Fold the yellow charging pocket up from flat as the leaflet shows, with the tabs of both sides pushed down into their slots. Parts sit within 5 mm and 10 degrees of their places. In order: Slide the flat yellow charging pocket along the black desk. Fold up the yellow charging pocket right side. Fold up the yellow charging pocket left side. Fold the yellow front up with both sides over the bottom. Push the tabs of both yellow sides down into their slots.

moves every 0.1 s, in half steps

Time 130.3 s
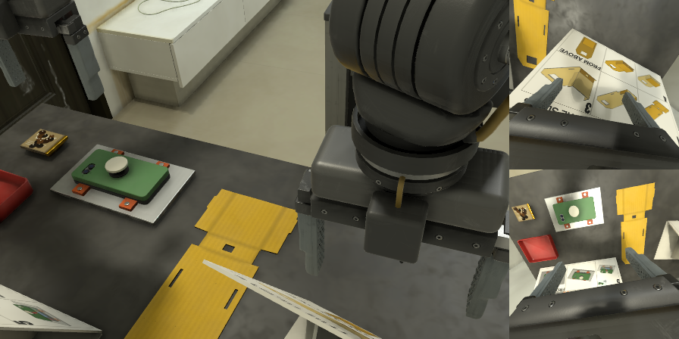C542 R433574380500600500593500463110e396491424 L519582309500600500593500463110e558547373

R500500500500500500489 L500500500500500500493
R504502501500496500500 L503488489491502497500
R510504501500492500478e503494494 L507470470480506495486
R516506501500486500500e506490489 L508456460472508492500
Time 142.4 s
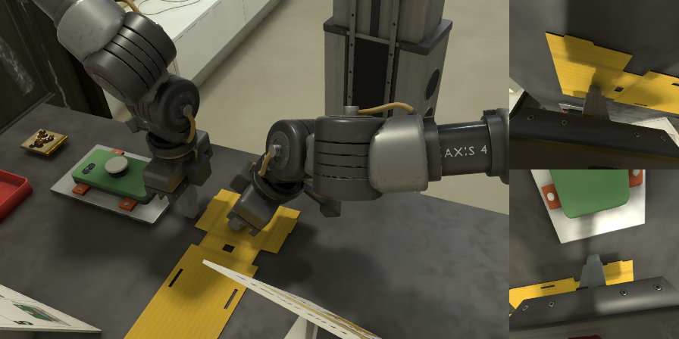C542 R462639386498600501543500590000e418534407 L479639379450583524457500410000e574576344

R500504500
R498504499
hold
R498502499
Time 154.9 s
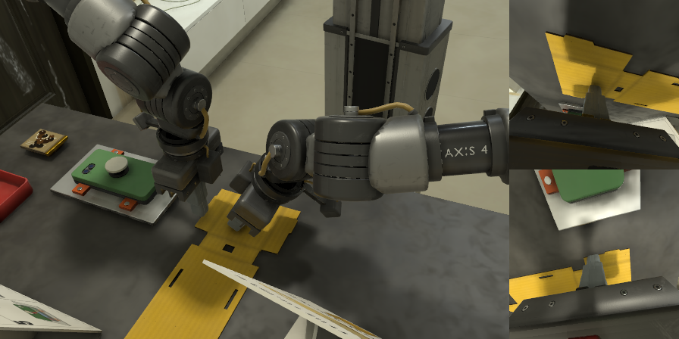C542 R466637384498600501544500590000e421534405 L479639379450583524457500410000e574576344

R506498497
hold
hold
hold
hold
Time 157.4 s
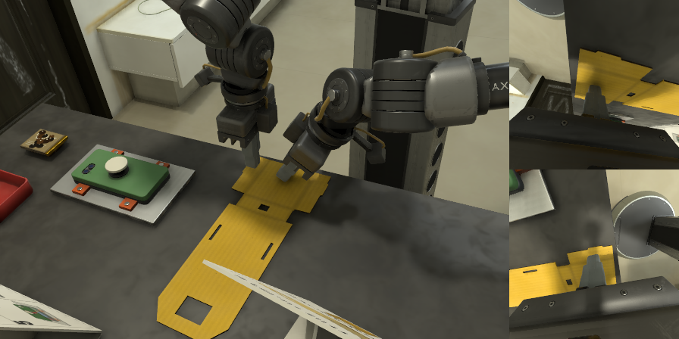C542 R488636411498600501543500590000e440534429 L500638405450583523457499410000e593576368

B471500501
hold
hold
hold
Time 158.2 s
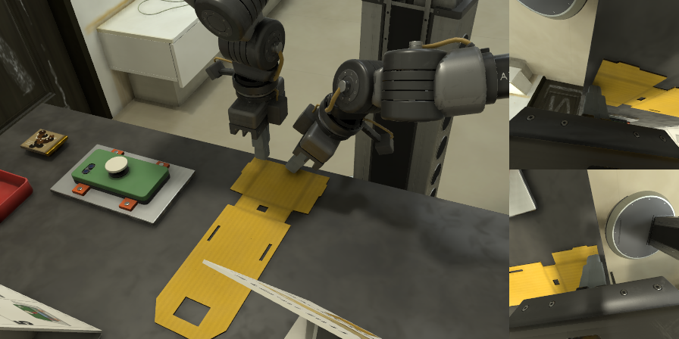C542 R490636414498600501543500590000e445534434 L502639408450583523457500410000e598576374

hold
R487500486 L500492496498502495500
R476500473500502500500 L502486492496506491500
R468500466 L500482488495508488500
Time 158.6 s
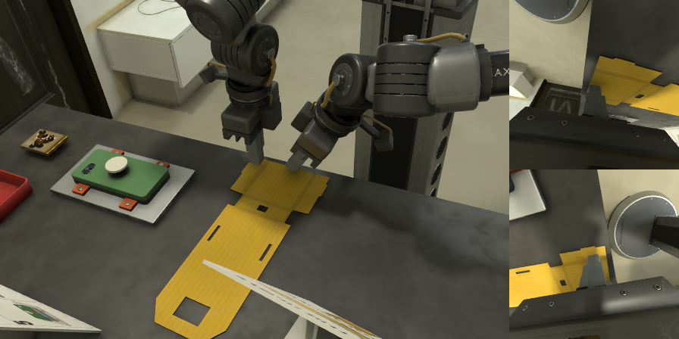C542 R487636410498600501544500590000e444533434 L502637407454586523455500411000e595575372

R469500469 L502490485493506487500
R471500470498502499500 L503494474491504483500
R474500472 L505498466489502478500
R478500474 L503498458489500478500
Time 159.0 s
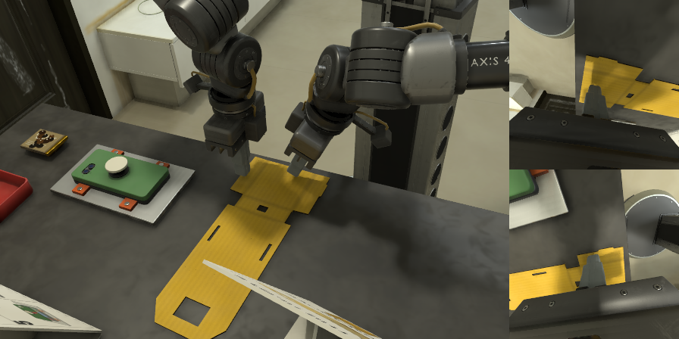C542 R481636404499600501545500589000e443532435 L503636402466592519453500412000e587571369

R480500475500502500500 L503500449488500477500
R483502477 L504502443488500477500e444460473
R484502480498502499500 L505504441488500477500e440450469
R485502482498502499500 L505504441488500477500e439448470
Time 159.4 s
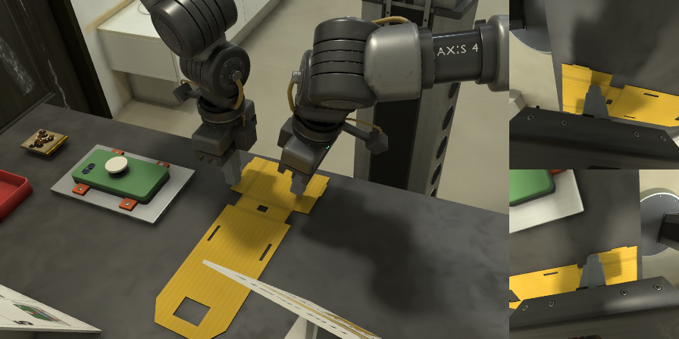C542 R478637400499600500546500589000e443531434 L504636390480598511453500412000e576563363

R484504484 L503504445488500477500e439450477
R487504486 L503502454488500477500e434452486
R489504487500502500500 L503504463488500477500e437456494
R491506491 L499506477491500483500e453468499
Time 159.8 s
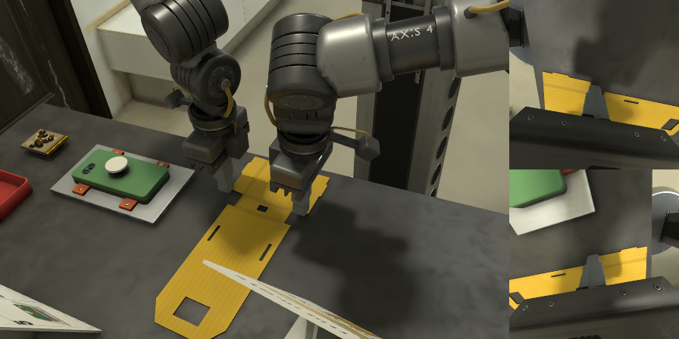C542 R475638397499600500547500588000e444531434 L505637381496600502453500412000e564554360

R493508492 L500508484e469480501
R495512493 L500512491498500495500e483488502
R497512494 L499512493497500496500e482492504
R499508497 L499508497e489496503
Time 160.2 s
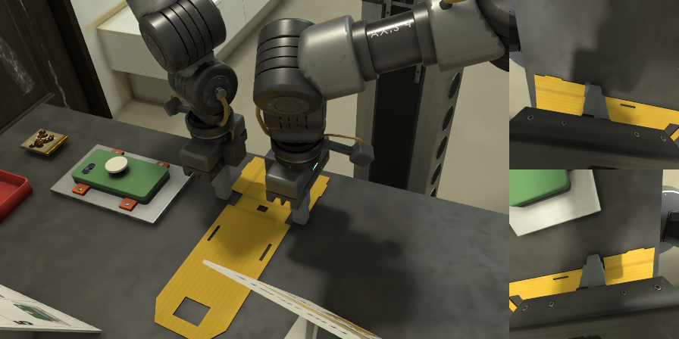C542 R474640395499600500547500588000e445533433 L504639379500600500453500412000e559551360

hold
R500500500
hold
hold
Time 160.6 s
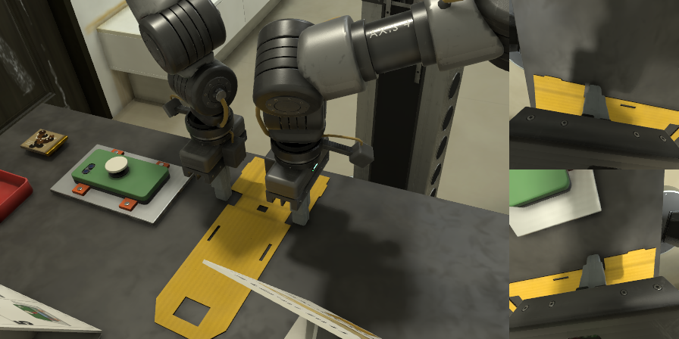C542 R474640395499600500547500588000e445533433 L504639379500600500453500412000e558550360

R502502501 L501504503
R503504504 L503506504e492494498
R502502505 L503504506e493490496
R503500506 L502498505e494490494
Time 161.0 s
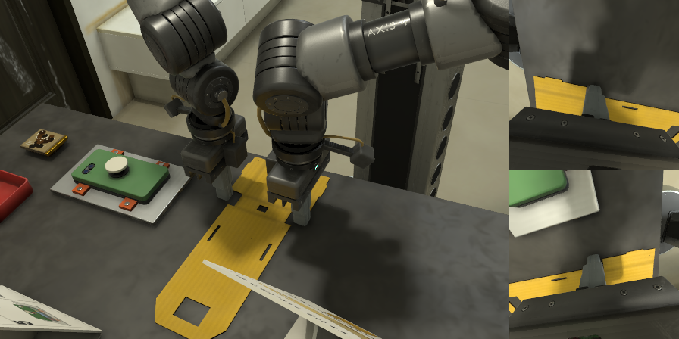C542 R474640396499600500547500588000e445533434 L505640380500600500453500412000e558550360

R504498509 L504498509
R507498513 L508502511
R507498516 L511502518
R509500521 L512500523e498496499
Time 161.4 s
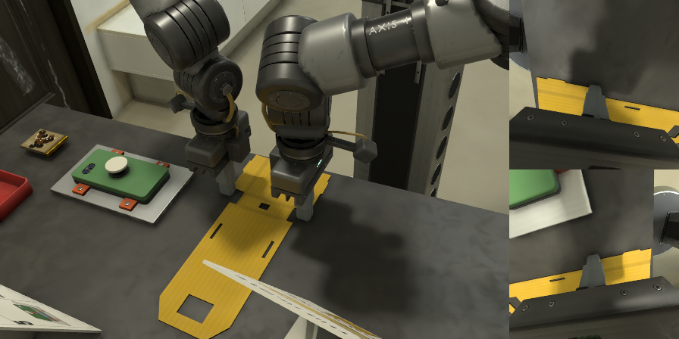C542 R476640399499600500547500588000e444533434 L506640383500600500453500412000e558550360

R511500525 L513498526e493488496
R513500526 L514498528e494494499
R515502527 L516500529
R515502527 L516500529
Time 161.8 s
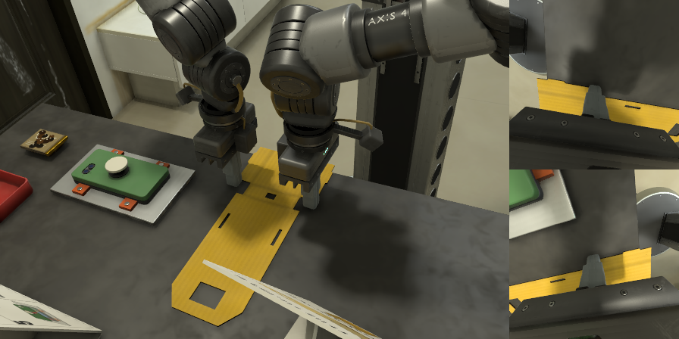C542 R479640404499600500547500588000e442534436 L509640388500600500453500412000e558549359

R514500524e492498507 L515500527
R512500523e495498504 L514500524e495498502
R508500518 L512500520e491490500
R508502514 L507500516e491492500
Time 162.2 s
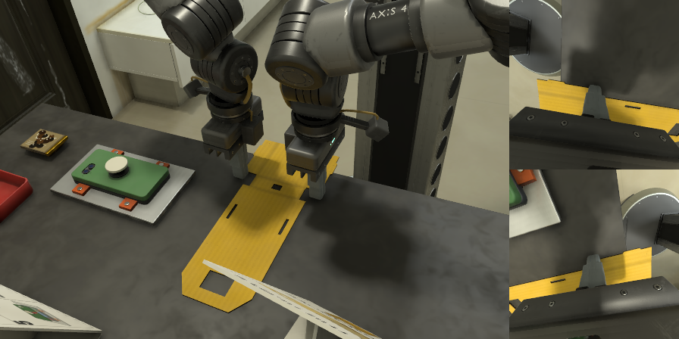C542 R481641408499600500547500588000e441534437 L512640393500600500453500412000e558549359

R505500507 L504500509e494496499
R504500505 L503498506
R503500504
hold
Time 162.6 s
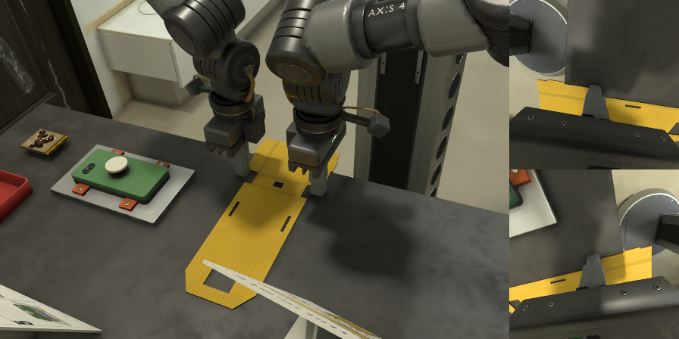C542 R481641409499600500547500588000e441535437 L512640394500600500453500412000e557548359

hold
hold
R496494500497498494500 L499494497501498503500
R490490501495494488500 L496486495503496506500
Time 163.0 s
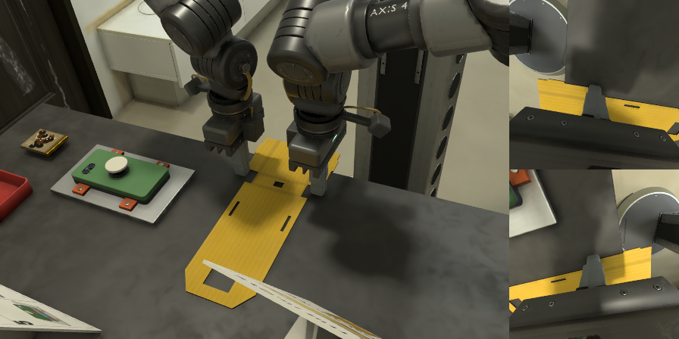C542 R481640409502600499546500589000e440535438 L512639394498600501454500411000e557548359

R486488504493494487500 L495482497504494509500
R490490506493494484500 L496486500506492510500
R492494509490496481500 L493492505507494513500
R495496518489498475500 L491496509509498517500
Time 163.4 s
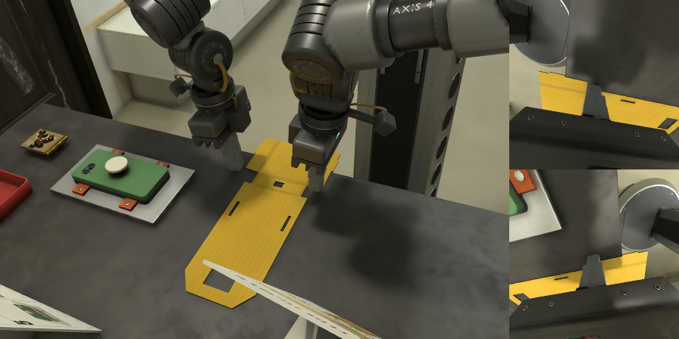C542 R479638411514599493543500590000e431533446 L511637394490599505457500410000e563548356

R501498531486500472500 L488498518510500519500
R506496538486500472500 L482498524509500521500
R510496544486500472500e454512582 L477496533509500521500
R512498548486500472500e459514585 L473496535511500522500
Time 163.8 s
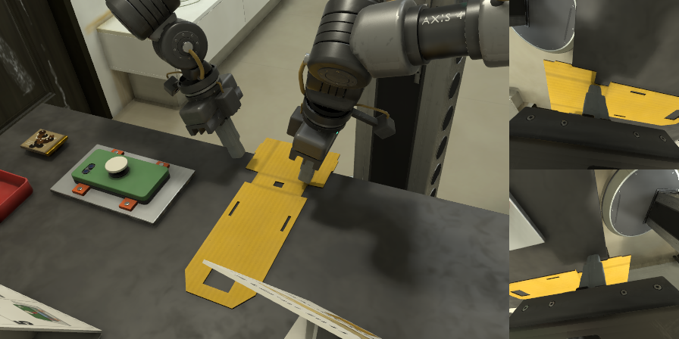C542 R480638419533593484543500590000e421536461 L507636400476596511457500410000e570551355

R510500547486500472500e466518586 L475498536511500522500
R511500543487500470500e471520585 L475500536511500522500
R509498533486500472500e479518575 L476500535511500522500
R507498524486500472500e486516561 L480500532511500522500
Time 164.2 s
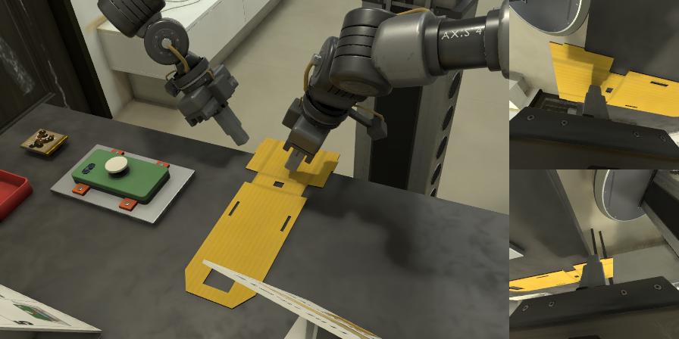C542 R482637427551583476543500590000e415540478 L502636407462591518457500410000e576556356

R506504515490500481500 L486500524512500520500
R506512506494500490500 L490500517510500519500
R510518499498500495500 L492500509506500515500
R511522497497500496500 L496502507
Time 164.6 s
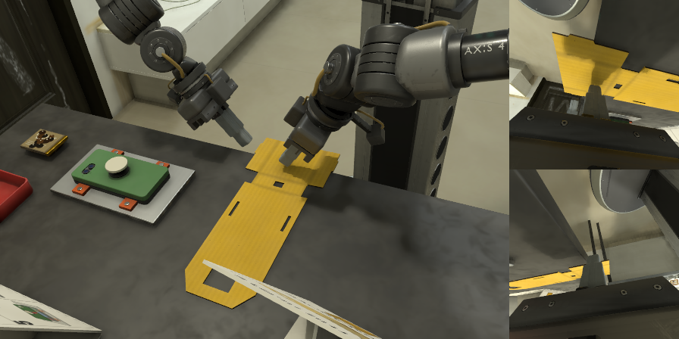C542 R484640428557577473543500590000e415543483 L499636410452585523457500410000e583560358

R512522495 L498502503501500503500
R512522495 L498504503
R516522493 L498506503502500501500
R520522493 L499508502
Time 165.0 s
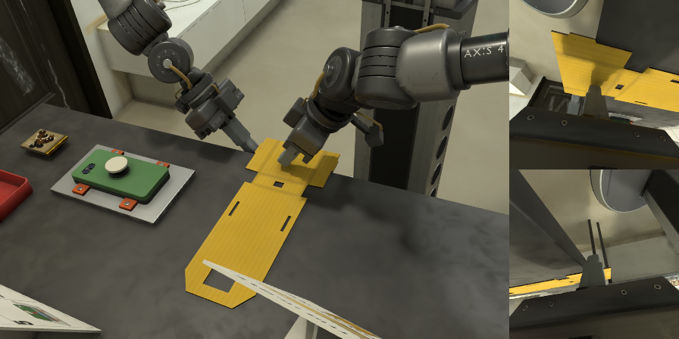C542 R487645427558577472543500590000e417547481 L499637411451584524457501410000e583561358

R515512494
R505504498
hold
hold
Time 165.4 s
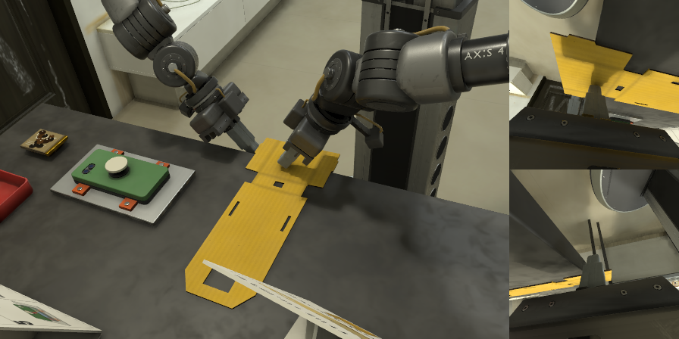C542 R488646426558577472543501590000e419548480 L499638411451584524457501410000e583561359

R500500500 L500504500
L500508500
L500512500
L500514500
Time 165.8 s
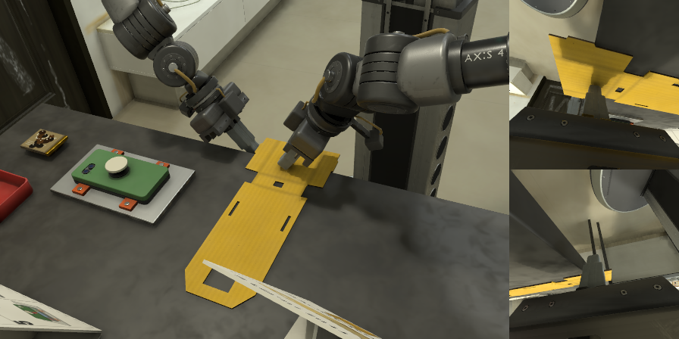C542 R488646426558577472543501590000e419548480 L499639411451584524457501410000e583561359

R500500500501500498500 L500518500
hold
L500516500
hold
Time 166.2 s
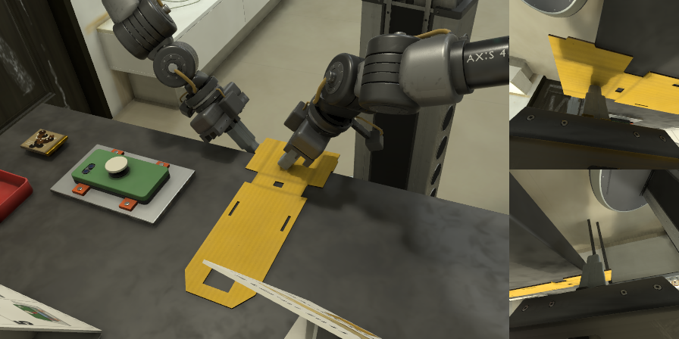C542 R488646426558577473543500590000e419549480 L499639411450583524457500410000e584562359

hold
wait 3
R499494497
R501488498
R499486497
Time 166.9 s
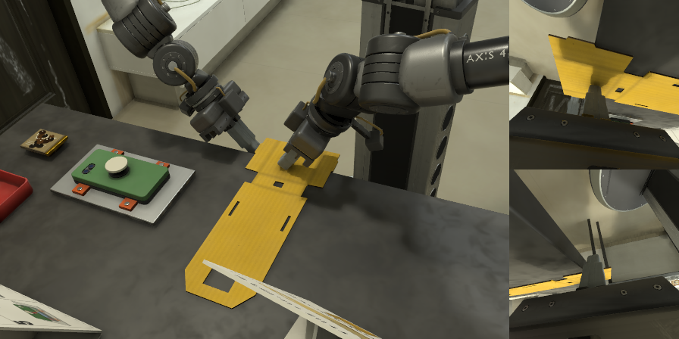C542 R488644426558577473543500590000e419548480 L499639411450584524457500410000e584562359

R498486499
R498488499
R498488499500500500500
R498488499501500503500
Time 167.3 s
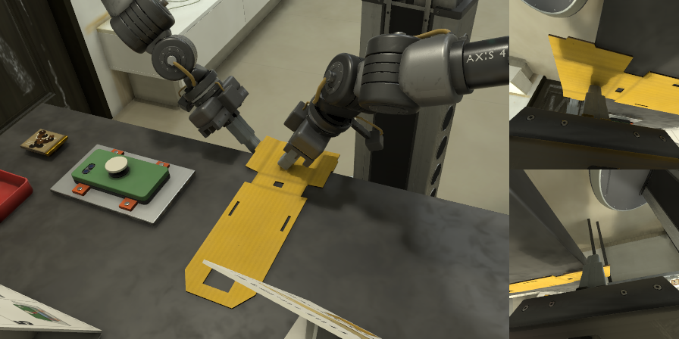C542 R488642426558577473543500590000e417546481 L499639411450584524457500410000e584562359

R499488497
R502490497503500504500
R504488497503500504500
R505488496503500504500
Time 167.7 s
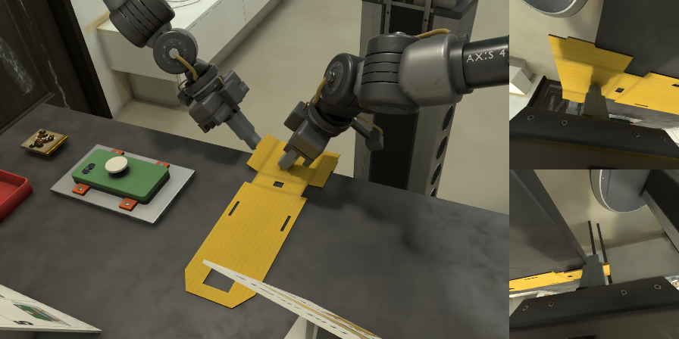C542 R488640426555579474543500590000e417545480 L499639411451584524457500410000e584562359

R506490497
R506490497501500503500
R505492496501500503500
R506492494503500504500
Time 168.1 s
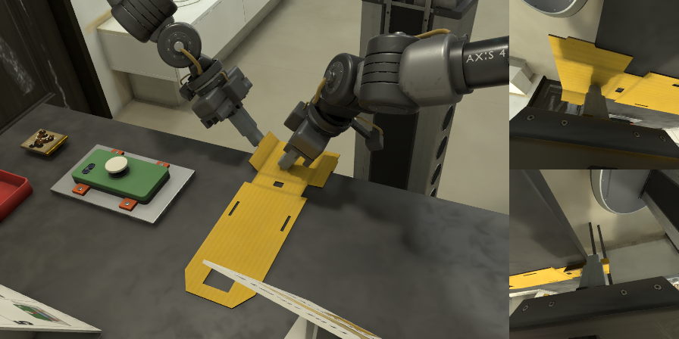C542 R489638425553581474543500590000e417544478 L499639411451584524457500410000e584562359

R506494494
R505496496
R501498498500500500500
hold
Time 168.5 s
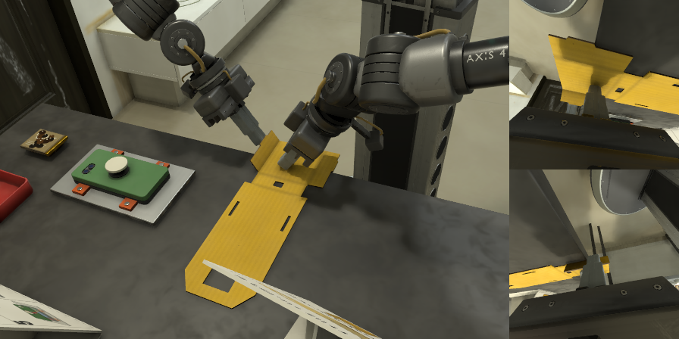C542 R490637425552582475543500590000e417543477 L499639411451584524457500410000e584562359

R501500498
hold
hold
R505498496502500501500
R508496493503500504500
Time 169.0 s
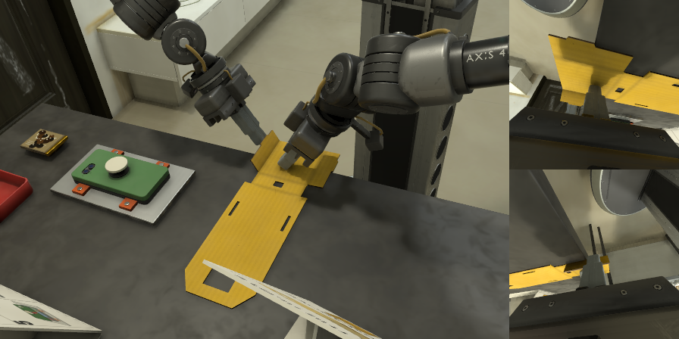C542 R491637425551582476543500590000e417543476 L499639411451584524457500410000e584562359

R511496492
R511498492501500503500
R513500493501500503500
R513500493
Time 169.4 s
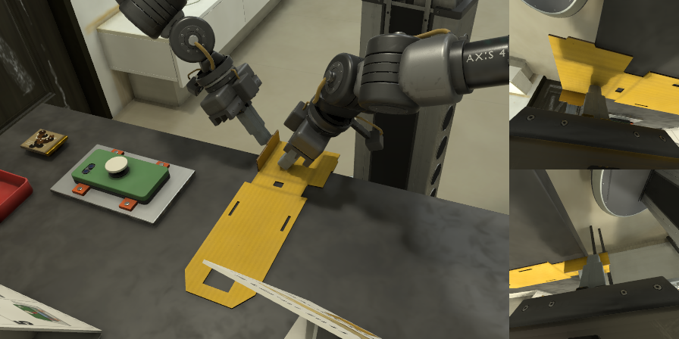C542 R493636424549584476543500590000e418543474 L499639411451584524457500410000e584562359

R513502493e507500483
R510504494
R507504495
R505506496
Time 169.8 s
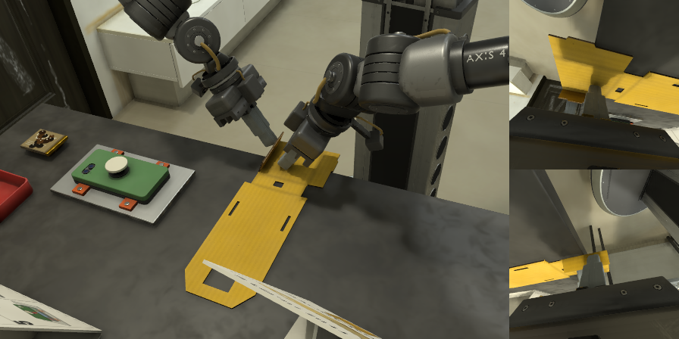C542 R495637423549584476543500590000e419543471 L499639411450584524457500410000e584562359

hold
hold
hold
R496500500
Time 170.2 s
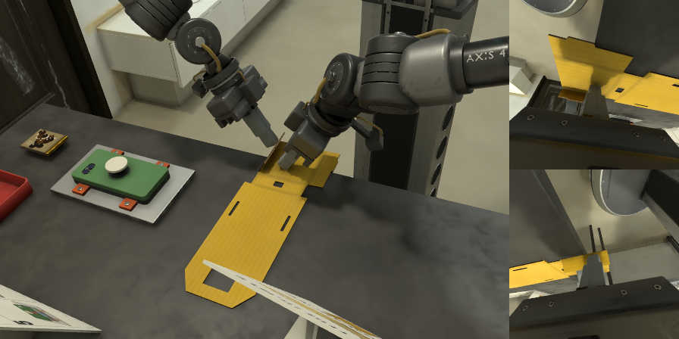C542 R495637423549584476543500590000e419544471 L499639411450584524457500410000e584562359

R492498502
R488498505
R488500505
R486500504
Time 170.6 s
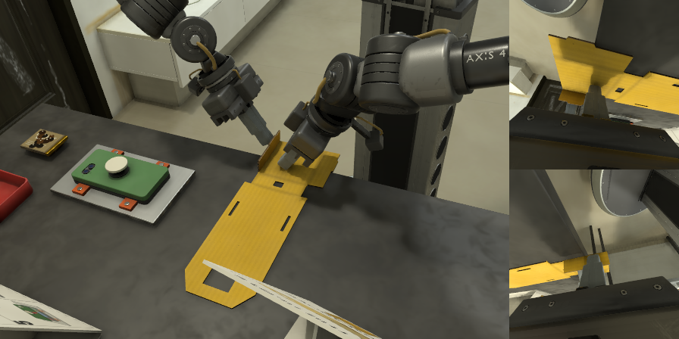C542 R493636424549584476543500590000e418543472 L499639411450584524457500410000e584562359

R486502504499500497500
R486504504498500495500
R491504504498500495500
R492502502
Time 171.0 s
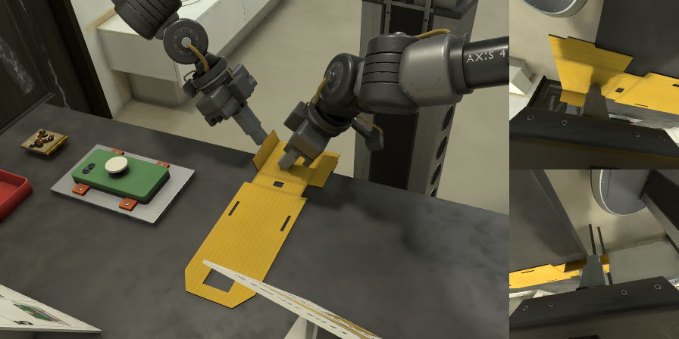C542 R491637425551582476543500590000e417543475 L499639411450584524457500410000e584562359

hold
hold
hold
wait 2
R498502499
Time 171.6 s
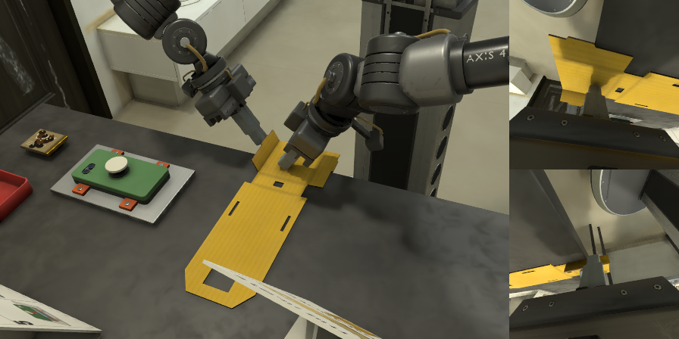C542 R490637425551582476543500590000e417543476 L499639411450584524457500410000e584562359

hold
hold
hold
R505500496501500503500
R509498491502500505500
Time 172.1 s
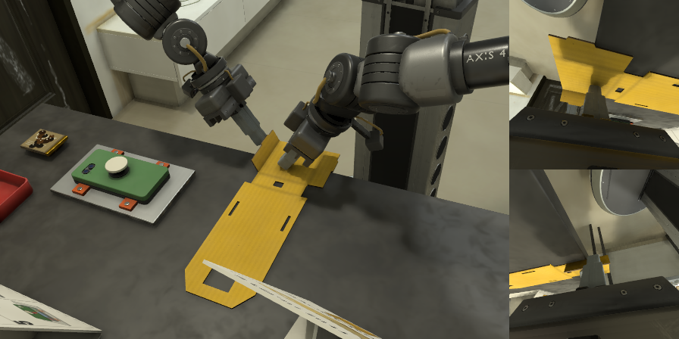C542 R491637425551583476543500590000e417543475 L499639411450584524457500410000e584562359

R515496490505500507500
R517498491506500510500
R517502491506500510500
R514504492504500509500
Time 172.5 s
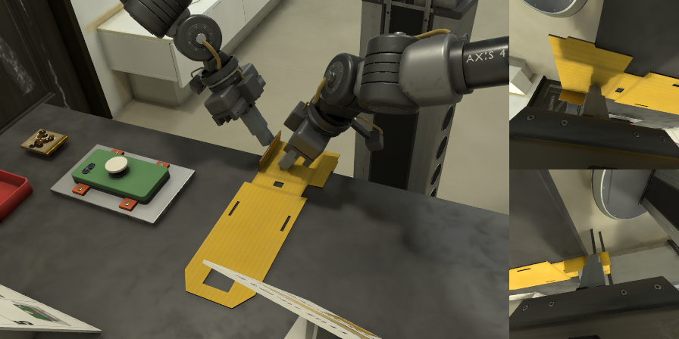C542 R494637423545587478543500590000e420542469 L499639411450584524457500410000e584562359

R511504492504500509500
R508506493504500509500
R507506495505500507500
R505506496503500506500
